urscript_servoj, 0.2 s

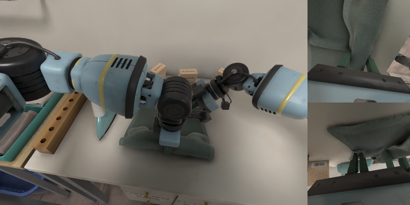R joints 107 29 -93 75 -50 58 -75, 556 -34 853, -18 73 -66, -97 -25 0, 7. L joints 118 14 -100 105 87 -80 2, 419 0 844, 0 0 -100, -100 0 0, 41. Torso joints 382. Base. Head 9 49. Camera 200 12 1282, 65 10 -75, 15 -99 0
servoj([1.8729, 0.5050, -1.6196, 1.3119, -0.8706, 1.0184, -1.3175]) # right
rq_move(238) # right
servoj([2.0670, 0.2421, -1.7457, 1.8377, 1.5198, -1.4021, 0.0269]) # left
rq_move(160) # left
set_torso([0.382])
set_base([0.000, 0.000, 0.0000])
set_head([0.1515, 0.8487])

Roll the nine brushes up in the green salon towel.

servoj([1.8739, 0.5284, -1.6150, 1.3253, -0.8692, 1.0283, -1.3231]) # right
rq_move(208) # right
servoj([2.0652, 0.2418, -1.7481, 1.8372, 1.5163, -1.4004, 0.0282]) # left
rq_move(166) # left
set_base([0.000, 0.000, -0.0002])
set_head([0.1545, 0.8487])
